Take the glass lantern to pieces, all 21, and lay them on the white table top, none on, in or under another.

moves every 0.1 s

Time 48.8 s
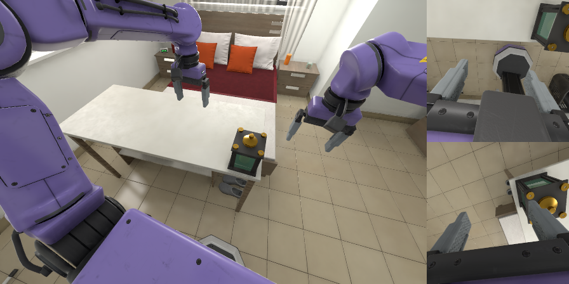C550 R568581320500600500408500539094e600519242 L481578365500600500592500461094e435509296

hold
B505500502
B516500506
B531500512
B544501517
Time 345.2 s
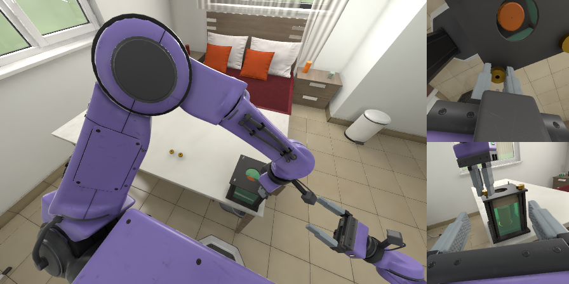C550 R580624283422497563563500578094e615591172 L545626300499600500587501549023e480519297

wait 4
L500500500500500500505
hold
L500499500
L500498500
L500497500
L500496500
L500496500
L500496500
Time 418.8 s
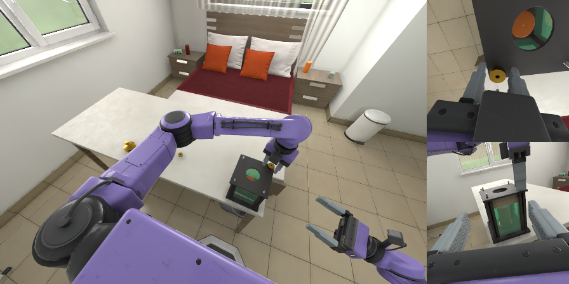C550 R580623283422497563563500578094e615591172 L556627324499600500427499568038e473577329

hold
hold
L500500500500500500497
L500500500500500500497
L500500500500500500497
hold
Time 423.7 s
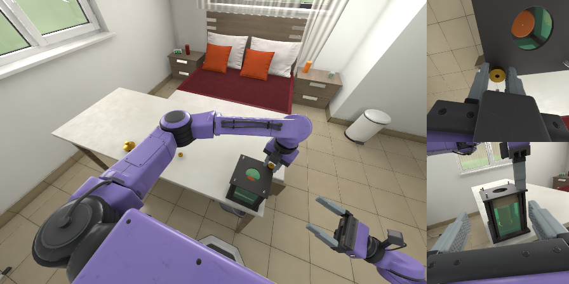C550 R580623283422497563563500578094e615591172 L556626324499600500427499568028e473576329

L500500500500500500497
L499500500500500500497
L499500500500500500497
L499500500500500500497
L500500500500500500497
hold
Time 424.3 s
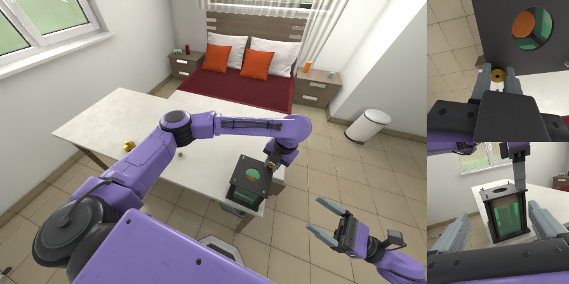C550 R580623283422496563563500578094e615591172 L556626324499600500427499568023e473576329

L500500500500500500497
L500500500500500500497
L500500500500500500497
L500500500500500500497
L500500500500500500497
L500500500500500500497
L499500500500500500497
L499500500500500500497
L500500500500500500497
L500500500500500500497
L500500500500496500497
L500500500500488500497
L500499500500481500497
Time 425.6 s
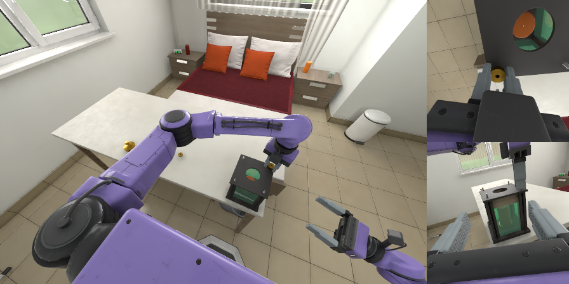C550 R580623283422497563563500578094e615591172 L556626324499600500423499564023e473576329

L500499500500477500497
L500500500500475500497
L500500500501475500497
L499500500501475500497
L499500500500476500500
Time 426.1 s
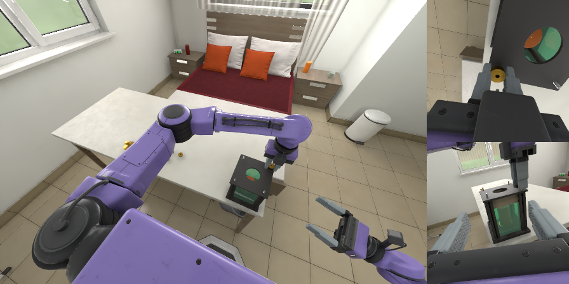C550 R580623283422496563563500578094e615591172 L557626324499600500405499531023e473571329

L499500500500475500500
L500499500500475500500
L500499500500475500500
L500499500500476500500
L500499500500476500500
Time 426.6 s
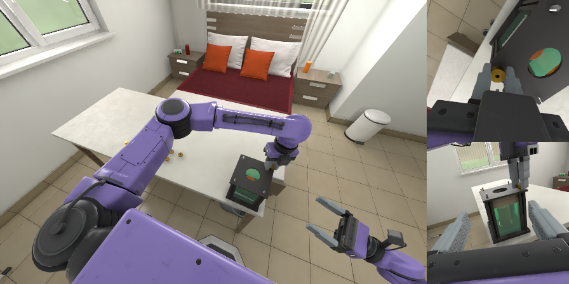C550 R580623283422497563563500578094e615591172 L557626324499600500400499493023e473566329

L500499500501477500500
L500499500501483500500
hold
hold
L500499500500500500500
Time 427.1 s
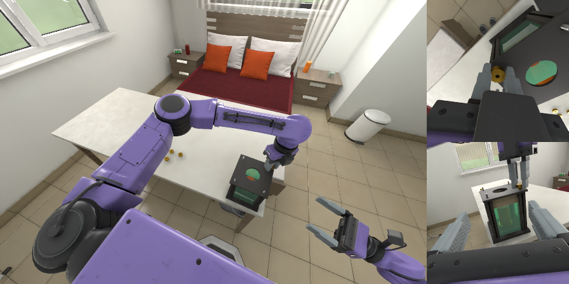C550 R580623283422497563563500578094e615591172 L557626324499600500404499471023e473563328

hold
L500499500500498500500
L500499500500479500500
L500499500500456500500
L500499500501439500500
L500499500501433500500
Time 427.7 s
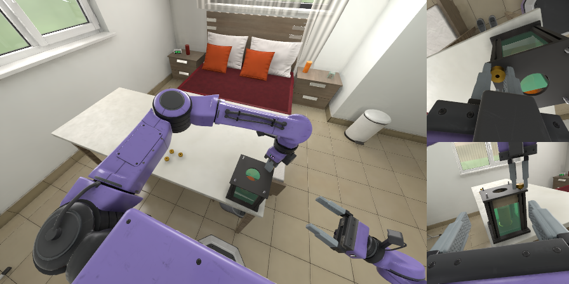C550 R580623283422497563563500578094e615591172 L557626324499600500426500433023e474558327

L500499500501432500500
L500499500501432500500
L500499500501432500500
L500499500501432500500
L500499500501432500500
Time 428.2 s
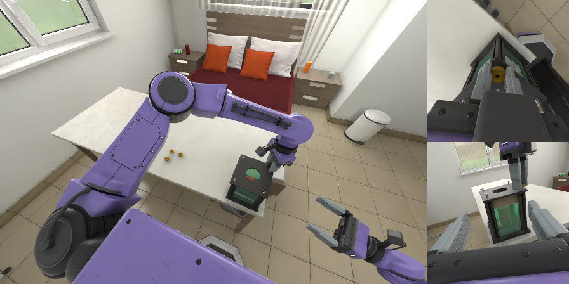C550 R580623283422496563563500578094e615591172 L557626325499600500523500403023e478545321

L500499500501432500500
L500499500501436500500
L500499500501456500500
L500499500501466500500
L500499500501459500500
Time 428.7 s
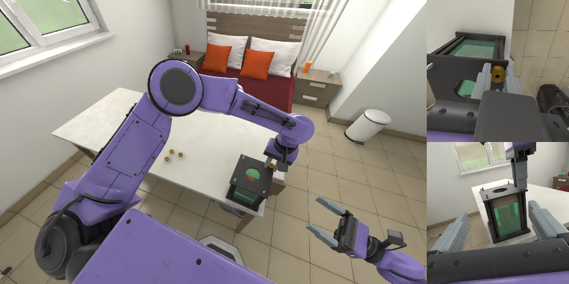C550 R580623283422496563563500578094e615591172 L557626325499600500588501453023e482536313

L500499500501444500500
L500499500501436500500
L500499500501450500500
L500500500500500500500
hold
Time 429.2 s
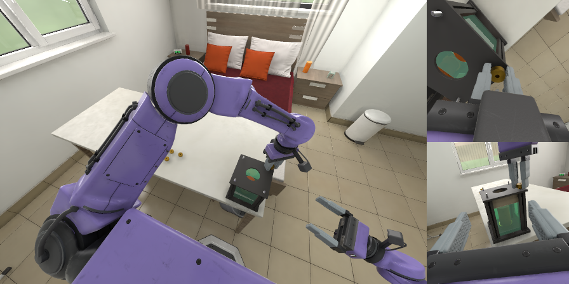C550 R580623283422496563563500578094e615591172 L556626325499600500598501519023e486530305

hold
hold
hold
L500500500500500500515
L500500500500500500514
